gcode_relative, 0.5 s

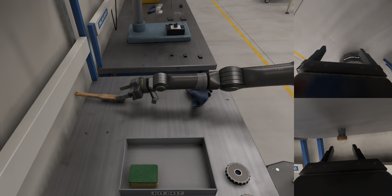R 613 -884 964, 55 -75 -37, 81 59 0, 60. L 640 234 685, 0 0 -100, 0 -100 0, 110. Camera 1010 -242 1547, -50 -57 -65, -72 69 -5

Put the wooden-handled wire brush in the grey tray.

T1 G91 G1 X0.0 Y0.3 Z-9.0
T2 G91 G1 X-0.3 Y0.0 Z-8.7
